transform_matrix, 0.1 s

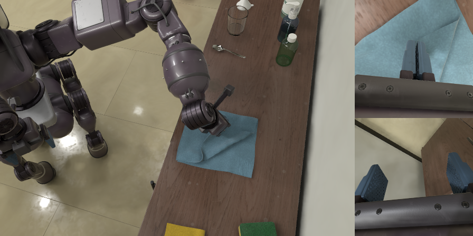R 587 75 955, 0 0 -100, 0 100 0, 94. L 721 613 854, -8 57 -82, 99 11 -3, 2. Camera 1108 295 1691, -48 20 -85, 47 88 -5
right matrix: -1.000 0.002 0.001 0.587 0.002 1.000 0.002 0.075 -0.001 0.002 -1.000 0.955; gripper: 0.094
left matrix: -0.072 0.994 -0.085 0.721 0.813 0.107 0.572 0.613 0.578 -0.028 -0.816 0.854; gripper: 0.002

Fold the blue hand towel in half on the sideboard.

right matrix: -1.000 0.002 0.001 0.587 0.002 1.000 0.003 0.075 -0.001 0.003 -1.000 0.955
left matrix: 0.077 0.994 -0.080 0.737 0.801 -0.014 0.599 0.613 0.594 -0.110 -0.797 0.866; gripper: 0.005
